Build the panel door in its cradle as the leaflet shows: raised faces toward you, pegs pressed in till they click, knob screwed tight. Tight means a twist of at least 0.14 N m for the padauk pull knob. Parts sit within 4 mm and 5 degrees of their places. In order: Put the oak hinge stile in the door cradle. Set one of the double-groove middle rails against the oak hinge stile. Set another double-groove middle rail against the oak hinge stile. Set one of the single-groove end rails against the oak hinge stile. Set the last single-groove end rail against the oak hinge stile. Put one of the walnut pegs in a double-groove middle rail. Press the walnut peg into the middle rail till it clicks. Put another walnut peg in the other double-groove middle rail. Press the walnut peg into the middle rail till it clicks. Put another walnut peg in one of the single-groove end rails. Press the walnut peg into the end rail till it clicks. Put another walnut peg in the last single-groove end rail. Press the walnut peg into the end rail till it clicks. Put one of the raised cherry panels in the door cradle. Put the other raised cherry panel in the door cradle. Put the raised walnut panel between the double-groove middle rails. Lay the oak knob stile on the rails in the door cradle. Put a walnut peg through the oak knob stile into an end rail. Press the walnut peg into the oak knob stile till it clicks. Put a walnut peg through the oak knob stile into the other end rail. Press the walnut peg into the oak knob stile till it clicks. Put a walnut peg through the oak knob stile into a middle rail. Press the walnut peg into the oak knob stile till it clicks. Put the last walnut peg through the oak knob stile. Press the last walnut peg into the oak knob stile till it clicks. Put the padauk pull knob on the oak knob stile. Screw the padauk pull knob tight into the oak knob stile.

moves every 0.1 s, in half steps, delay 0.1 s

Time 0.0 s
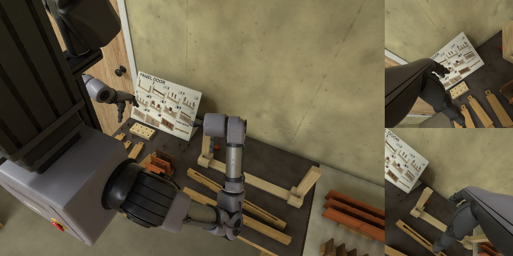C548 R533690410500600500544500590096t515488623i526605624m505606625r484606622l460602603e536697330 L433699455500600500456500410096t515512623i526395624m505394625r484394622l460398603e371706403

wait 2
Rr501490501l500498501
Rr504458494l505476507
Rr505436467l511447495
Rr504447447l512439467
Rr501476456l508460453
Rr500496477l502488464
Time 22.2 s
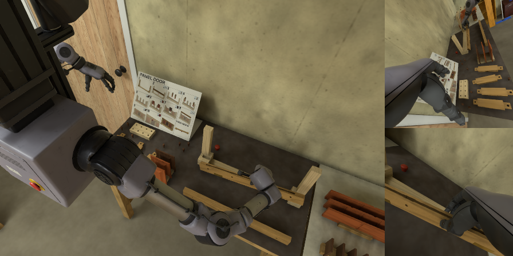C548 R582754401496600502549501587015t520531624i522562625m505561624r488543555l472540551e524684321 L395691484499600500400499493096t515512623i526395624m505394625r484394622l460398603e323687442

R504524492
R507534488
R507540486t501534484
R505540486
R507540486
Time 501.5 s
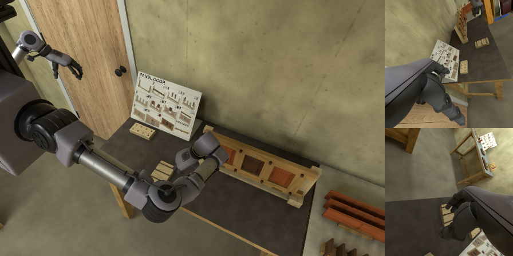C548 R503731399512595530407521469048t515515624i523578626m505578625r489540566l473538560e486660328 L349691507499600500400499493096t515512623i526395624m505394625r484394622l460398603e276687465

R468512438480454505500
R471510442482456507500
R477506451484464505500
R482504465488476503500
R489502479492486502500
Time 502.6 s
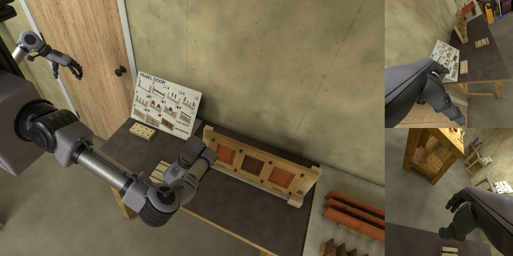C548 R492735379496599512433506426048t515515624i523578626m505578625r489540566l473538560e485659326 L349691507499600500400499493096t515512623i526395624m505394625r484394622l460398603e276687465

B513493520
B522488535
B529485548
B536483559
B541481567
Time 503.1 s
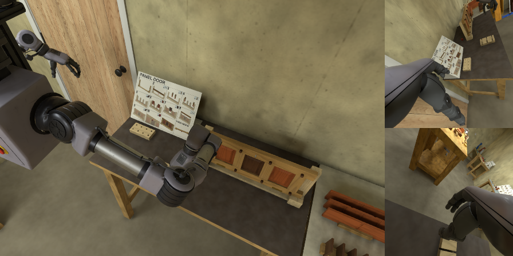C548 R499735398495599511440506420048t515515624i523578626m505578625r489540566l473538560e498659344 L344691511499600500401499483096t515512623i526395624m505394625r484394622l460398603e276687463

B544479570
B544479571
B544480570
B540481565
B536483559
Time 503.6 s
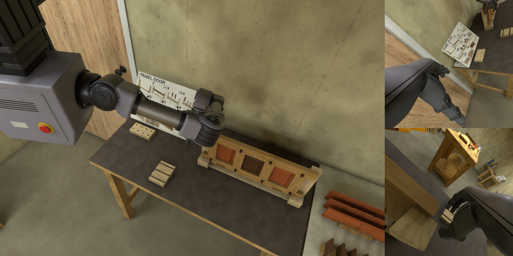C548 R509735452492599510463506407048t515515624i523578626m505578625r489540566l473538560e521659399 L329691520500600500409500458096t515512623i526395624m505394625r484394622l460398603e276687455

B529486548
B521490535
B511494518
hold
hold
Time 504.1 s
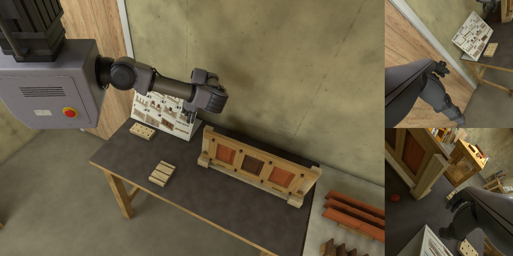C548 R507735485491599508479506403048t515515624i523578626m505578625r489540566l473538560e528659435 L319691524499600500417499444096t515512623i526395624m505394625r484394622l460398603e277687451

hold
hold
hold
R508508500502500498500
R520518501502498496500
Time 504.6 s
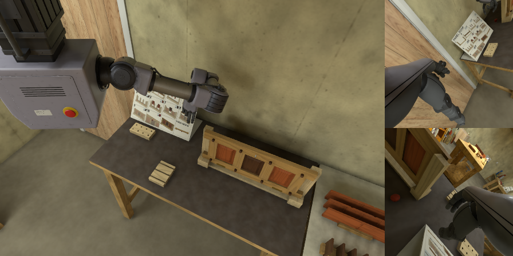C548 R507735485491599508478506403048t515515624i523578626m505578625r489540566l473538560e528659435 L319691524499600500417499444096t515512623i526395624m505394625r484394622l460398603e277687451

R536532502504496494500
R552544503506496492500
R570556498509494490500
R579562493509490488500
R585564483507488486500
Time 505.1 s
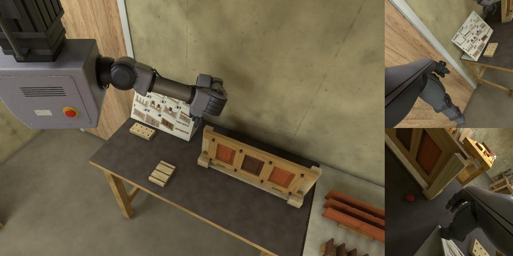C548 R519745485496599513482512402048t515515624i523578626m505578625r489540566l473538560e526662434 L319691524499600500417499444096t515512623i526395624m505394625r484394622l460398603e277687451

R586562475503488486500
R576558466495492490500
R564554460488496495500
R547546459484500499500
R532538462484502503500
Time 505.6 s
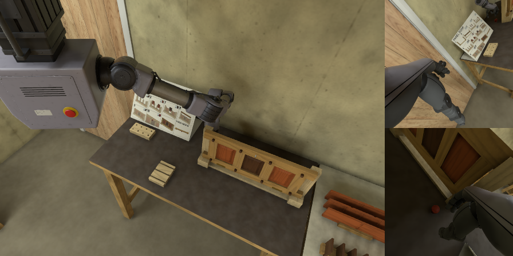C548 R540761477503599511491511401048t515515624i523578626m505578625r489540566l473538560e523670433 L319691524499600500417499444096t515512623i526395624m505394625r484394622l460398603e277687451

R516528473486502503500
R505516482490502501500
R500506492
R500502498498502500500
R500500500
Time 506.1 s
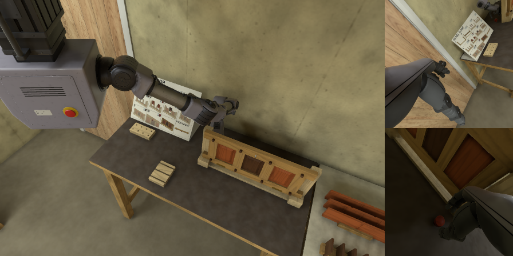C548 R545768470500600500490500401048t515515624i523578626m505578625r489540566l473538560e519677436 L319691524499600500417499444096t515512623i526395624m505394625r484394622l460398603e277687451

hold
hold
hold
R500506500
R502514500
R502524500500498500500
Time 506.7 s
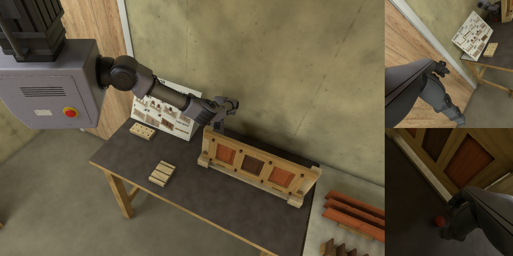C548 R545768470500600500489500401048t515515624i523578626m505578625r489540566l473538560e518677436 L319691524499600500417499444096t515512623i526395624m505394625r484394622l460398603e277687451

R502532500
R500534500
R500530500
R500520500
R500512500
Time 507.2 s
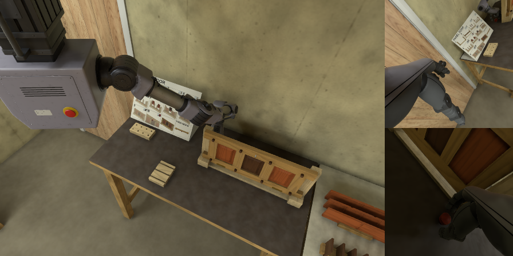C548 R545776470500600500490500401048t515515624i523578626m505578625r489540566l473538560e514683440 L319691524499600500417499444096t515512623i526395624m505394625r484394622l460398603e277687451

hold
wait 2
Rt500502500i500498500m500499500
Rt500505500i499494500m500495500
Rt500509500i499491500m500492500
Rt500511500i499489500m500489500
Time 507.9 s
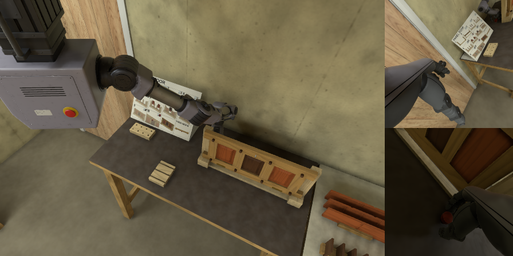C548 R545778470500600500490500401045t515517624i523576626m505577625r489540566l473538560e513684441 L319691524499600500417499444096t515512623i526395624m505394625r484394622l460398603e277687451

Rt500510500i499489500m500489500
Rt500510500i499494500m500490500
Rt500498500m500498500
Rt501512496i499493497m500495497r500500499l500500499
Rt503526490i499486495m500489494r500500497l500500497
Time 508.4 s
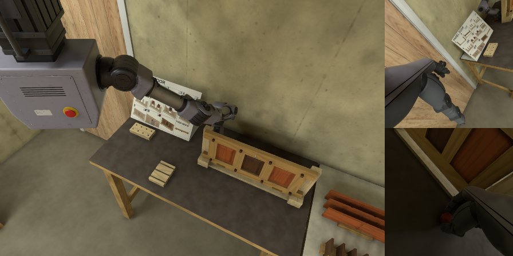C548 R545778470500600500490500401024t515526625i522565626m505566626r489540566l473538560e513683441 L319691524499600500417499444096t515512623i526395624m505394625r484394622l460398603e277687451

Rt504537484i499482493m500484492
Rt504535485r500500497
Ri498481493m500483493r500500497l500500498
Rr500500497l500500498
Rr500500497l500500498
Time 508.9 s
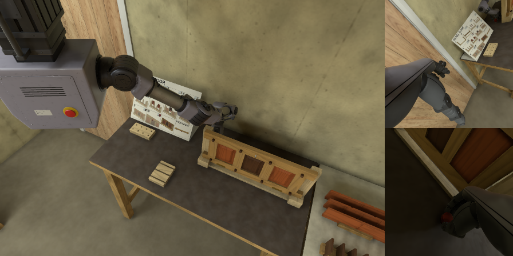C548 R545778470500600500490500401021t514529623i522564625m505565625r489540562l473538557e513684441 L319691524499600500417499444096t515512623i526395624m505394625r484394622l460398603e277687451

Rt505534485r500500497l500500498
hold
R500492500r500501497l500501498
R500484500
R498468502502500500500
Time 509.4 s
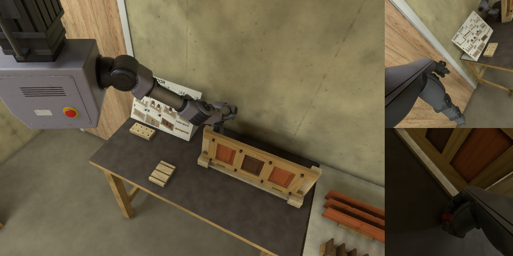C548 R545777470500600500490500401021t514529623i522564625m505565625r489540558l473538554e514683440 L319691524499600500417499444096t515512623i526395624m505394625r484394622l460398603e277687451

R492456508504500500500r500501499l500501498
R483444517508500500500
R468436530512500501500
R453436541514500501500t506534485r500502499l500501499
R441442547518498501500
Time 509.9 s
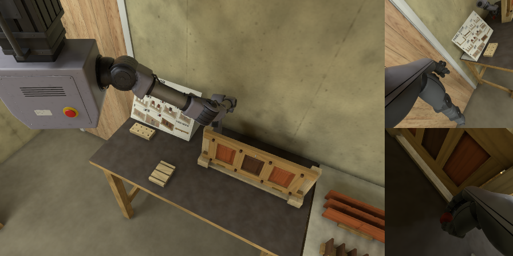C548 R540762475501600507490507401021t514529623i522564625m505565625r488542556l472539551e522671433 L319691524499600500417499444096t515512623i526395624m505394625r484394622l460398603e277687451

R429446546522498501500
R422454535524498501500
R412466525524498501500
R405472518526498504500
R399476514528498504500
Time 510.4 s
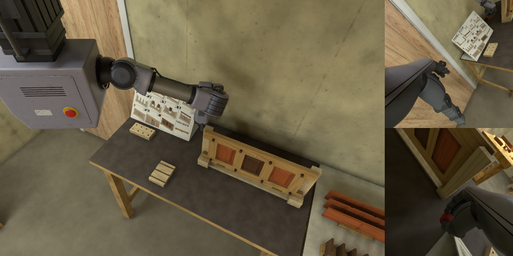C548 R519750486502596528493528404021t515529624i522564625m505565625r488543555l472540550e529656431 L319691524499600500417499444096t515512623i526395624m505394625r484394622l460398603e277687451

R397478512528498502500
R397480512526498502500
R397478512526498504500
R407480511524498503500
R423484509522498501500
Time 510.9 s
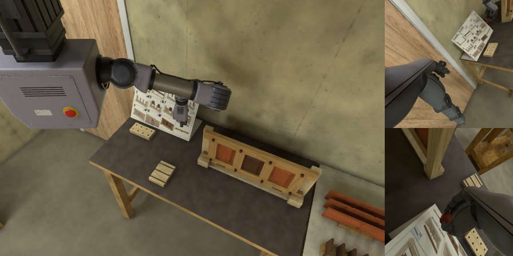C548 R491743490500586551494551414021t515529624i522564625m505565625r488543555l472540550e529656430 L319691524499600500417499444096t515512623i526395624m505394625r484394622l460398603e277687451

R447490507514498501500
R468494504508498500500
R486496503
hold
R500500500
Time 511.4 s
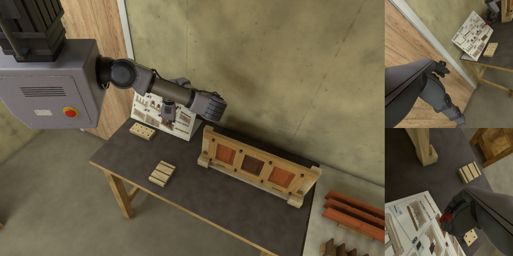C548 R481741492500581559495559419021t515529624i522564625m505565625r488543555l472540550e526663427 L319691524499600500417499444096t515512623i526395624m505394625r484394622l460398603e277687451

hold
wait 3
R502500500
hold
hold
hold
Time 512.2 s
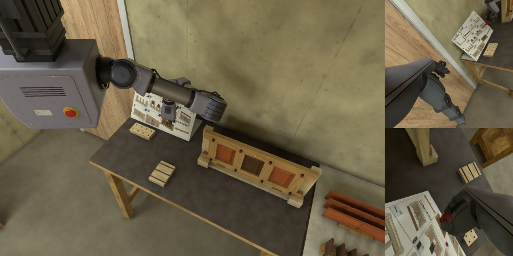C548 R481741492499581559495559419021t515529624i522564625m505565625r488543555l472540550e526663427 L319691524499600500417499444096t515512623i526395624m505394625r484394622l460398603e277687451

B498499498
B492495493
B484490486
R502500496 B475485478
R502500496502500500500 B467481471
B459476465
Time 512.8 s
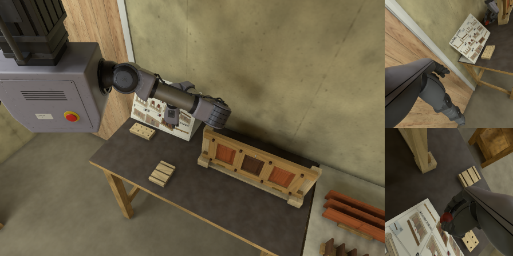C548 R490741479502581559491559420021t515529624i522564625m505565625r488543555l472540550e533662408 L330691520499600500414499448096t515512623i526395624m505394625r484394622l460398603e286687449

B454473460
R500500500 B449471455
B445469451
B442467450
B441466449
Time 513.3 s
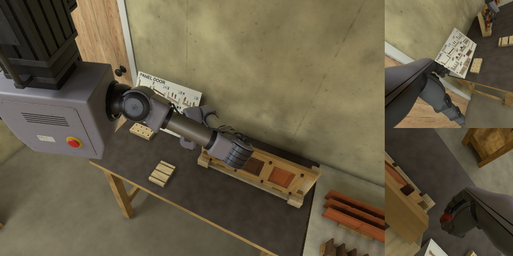C548 R515741435512580558478560423021t515529624i522564625m505565625r488543555l472540550e547662356 L364691502499600500407499463096t515512623i526395624m505394625r484394622l460398603e310687439

B442467450
B443468451
B445470452
B449472455
B455474460
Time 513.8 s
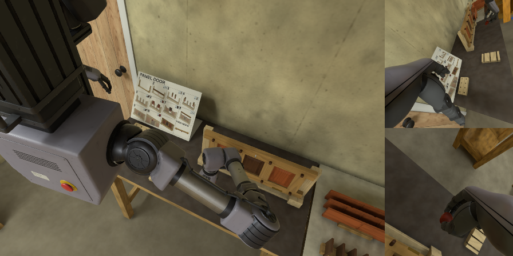C548 R534741381523580555464560428021t515529624i522564625m505565625r488543555l472540550e550662299 L398691474499600500402499481096t515512623i526395624m505394625r484394622l460398603e333687423

B463478467
B470482473
Rt504534486m500483492 B477486480
B485491487
B494496494
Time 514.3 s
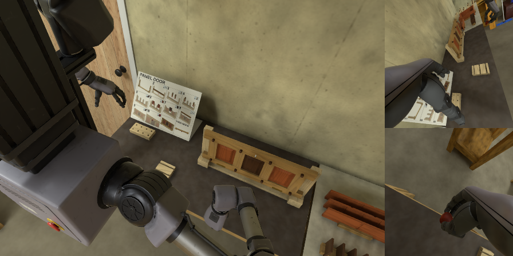C548 R540741351528580552457560432021t515529624i522564625m505565625r488543555l472540550e549662272 L414691457499600500400499491096t515512623i526395624m505394625r484394622l460398603e343687415

hold
hold
hold
hold
hold
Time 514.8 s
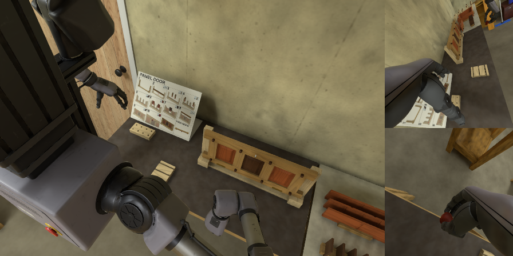C548 R541741348529580552456560433021t515529624i522564625m505565625r488543555l472540550e548662269 L416691456499600500400499492096t515512623i526395624m505394625r484394622l460398603e344687414

R502498508504500498500
R503494516510500495500
R504488530519498489500
R507482547529498484500
R511480559537498478500
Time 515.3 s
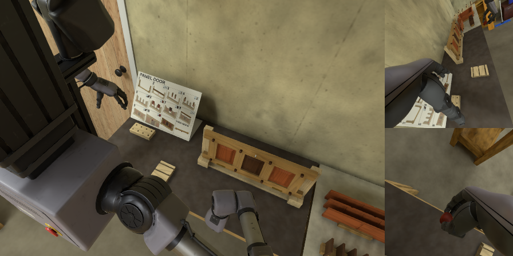C548 R542739353533572560460569439021t515529624i522564625m505565625r488543555l472540550e549661269 L416691456499600500400499492096t515512623i526395624m505394625r484394622l460398603e344687414

R512478563539496476500
R514476567541496476500
R520476569541496476500
R530480570539496476500
R542482575535496478500
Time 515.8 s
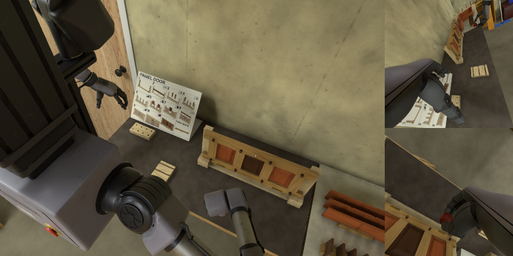C548 R548731374544533584482594472021t515529624i522564625m505565625r488543555l472540550e544669269 L416691456499600500400499492096t515512623i526395624m505394625r484394622l460398603e344687414

R556486575529496484500
R567488578525498485500
R575492579523498487500
R573494578521498487500
R566494570517498489500
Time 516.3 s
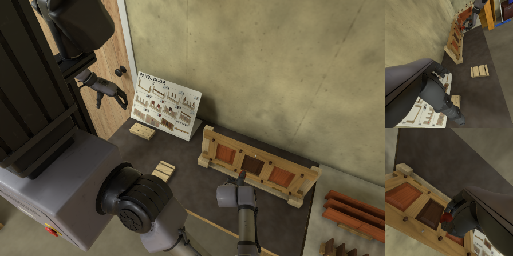C548 R564727393544510589494600492021t515529624i522564625m505565625r488543555l472540550e539681275 L416691456499600500400499492096t515512623i526395624m505394625r484394622l460398603e344687414

R554494561512500493500
R539496546508500494500
R524498535
R513502521
R507502510
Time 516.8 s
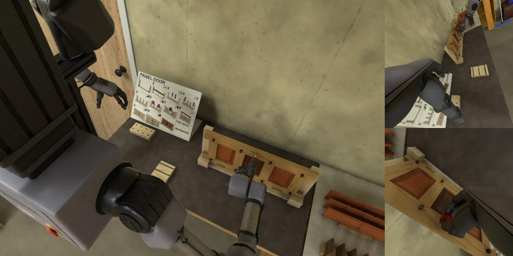C548 R575726407544500590500600500021t515529624i522564625m505565625r488543555l472540550e535692287 L416691456499600500400499492096t515512623i526395624m505394625r484394622l460398603e344687414

R504500504
hold
R500500500
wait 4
R500500502
hold
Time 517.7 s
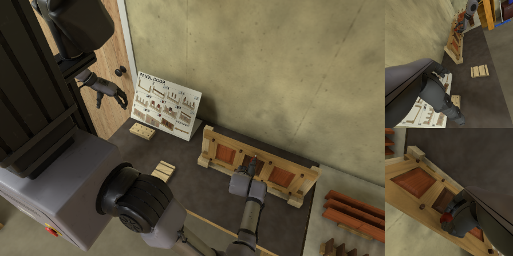C548 R576726408544500590500600500021t515529624i522564625m505565625r488543555l472540550e535693289 L416691456499600500400499492096t515512623i526395624m505394625r484394622l460398603e344687414

hold
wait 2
R502500502
R504502506
R504502508
R503500510
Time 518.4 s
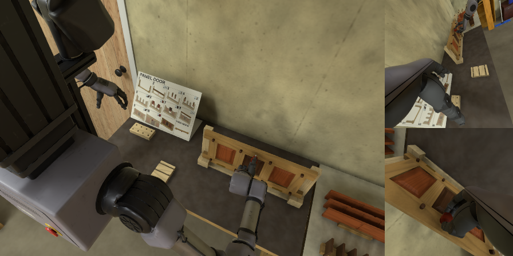C548 R577726408544500590500600500021t515529624i522564625m505565625r488543555l472540550e534694290 L416691456499600500400499492096t515512623i526395624m505394625r484394622l460398603e344687414

R505500510
R505500510
R505500510
R504500508
R500500500t506534485
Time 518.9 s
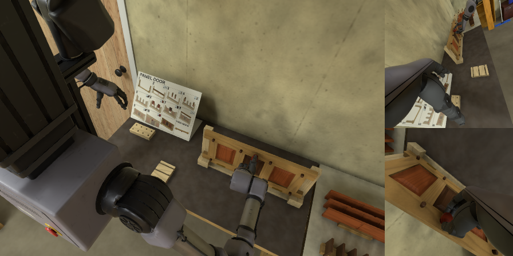C548 R578726411544500590500600500021t514528624i522564625m505564625r488543555l472540550e534695293 L416691455499600500400499493096t515512623i526395624m505394625r484394622l460398603e344687414

hold
hold
hold
hold
hold
R500500502509500519500
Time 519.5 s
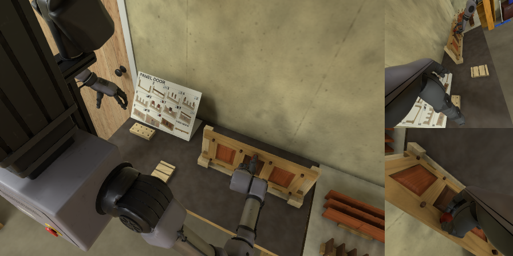C548 R577726411544500590500600500021t515528624i522564625m505564625r488543555l472540550e534695293 L416691456499600500400499492096t515512623i526395624m505394625r484394622l460398603e344687414

R500500504518500539500
R500500504525500556500
R500500502530500566500
R502502502536500572500
R502502502539500578500
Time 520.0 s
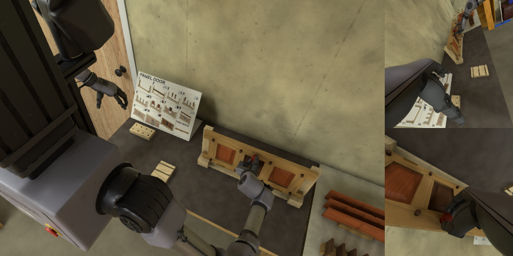C548 R577726411544501590463591517020t516529624i522564625m505564625r488543555l472540550e534695292 L416691456499600500400499492096t515512623i526395624m505394625r484394622l460398603e344687414

R502502502541502583500
R502502504543502585500
R500502504545502591500
R500500504547502593500
R500500504547502593500
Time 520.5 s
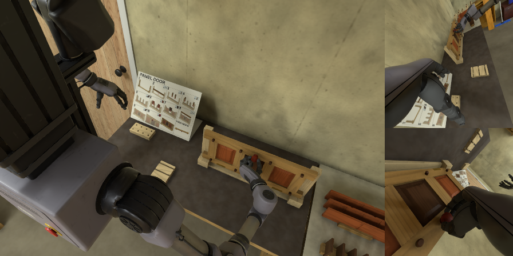C548 R577727411544501590413525542020t515529624i522564625m505564625r488543555l472540550e527701300 L416691456499600500400499492096t515512623i526395624m505394625r484394622l460398603e344687414

R500500504546502595500
R500500504546502595500
R500500504545502593500
R500498504546502595500
R500498504546502595500
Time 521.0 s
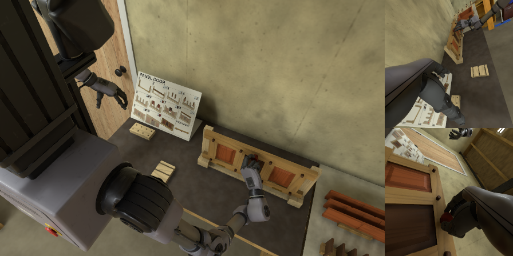C548 R577727411544501590433434533020t515529624i522564625m505564625r488543555l472540550e519707315 L416691456499600500400499492096t515512623i526395624m505394625r484394622l460398603e344687414

R500498504547502593500
R500498504545502593500
R500498504545500593500
R500498504545500593500
R502498504544502595500
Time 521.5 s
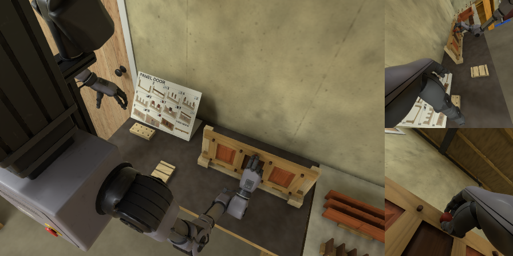C548 R577726411544501590512401495020t516529624i522564625m505564625r488543555l472540550e505712322 L416691455499600500400499492096t515512623i526395624m505394625r484394622l460398603e344687414

R502498502543502591500
R502498502541502587500
R502498502537502578500t503534486
R502498502534500572500
R502498502534500570500
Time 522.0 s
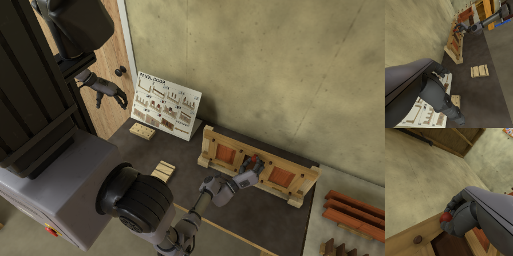C548 R577726411545500589578450461020t516529624i522564625m505564625r488543555l472540550e495714314 L416691456499600500400499492096t515512623i526395624m505394625r484394622l460398603e344687414

R502498502534500570500
R502498502534498570500
R504498502532498570500
R502498502530498566500t503530488i499482494m500485493
R502498502523498551500t501515496i499492498m500493498
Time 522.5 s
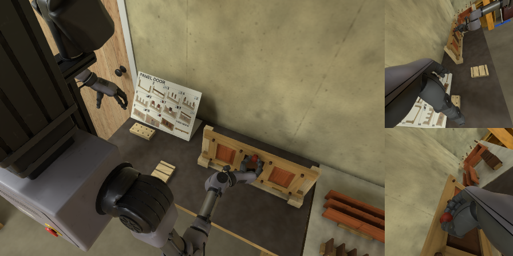C548 R577726411544500590587522457020t515528624i522564625m505564625r488543555l472540550e505712305 L416691455499600500400499493096t515512623i526395624m505394625r484394622l460398603e344687414

R502500502514500533500t501500500i500501500m500499500
R502500502507500516500t501499500m500501500
hold
R502498502t500499500i500500499
Rt500499500i500501500m500501500
